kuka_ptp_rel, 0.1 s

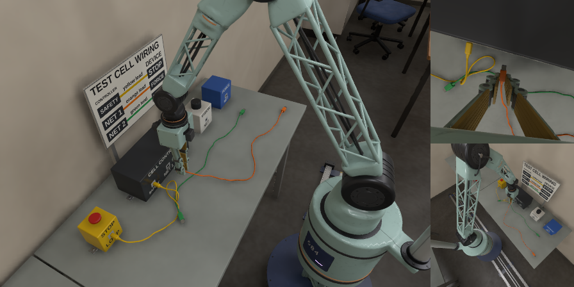R joints 52 29 121 1 30 -1, 413 -489 74, 0 1 -100, -79 -61 -1, 15. Torso joints 5. Base. Camera 704 252 977, -37 -61 -70, -85 53 -2

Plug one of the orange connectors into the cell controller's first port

PTP_REL {A1 0.12, A2 0.26, A3 -0.38, A4 0.27, A5 0.04, A6 1.64}
GRIP(0.0)
